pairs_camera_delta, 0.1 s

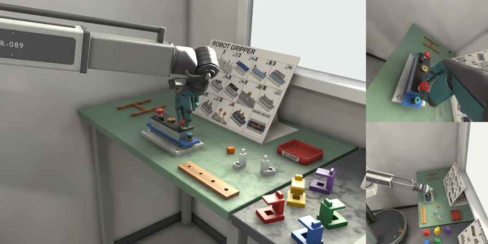R 3 -5 1162, -1 93 37, -34 -35 87, 19, tips 15 29 122, 23 63 122, 6 64 123, -8 30 74, -17 31 66. Base. Camera 529, 0 -93 -38

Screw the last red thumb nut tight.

position x=+0 y=+0 z=+0 rotation rx=+0.0 ry=+26.6 rz=+10.3 grip=-15 thumb thumb_x=+2 thumb_y=+19 thumb_z=-7 index index_x=-1 index_y=-6 index_z=-2 middle middle_x=-1 middle_y=-12 middle_z=-5 ring ring_x=+0 ring_y=-1 ring_z=-3 little little_x=+1 little_y=-1 little_z=-4 | base forward=+0 left=+0 turn_left=+0.0
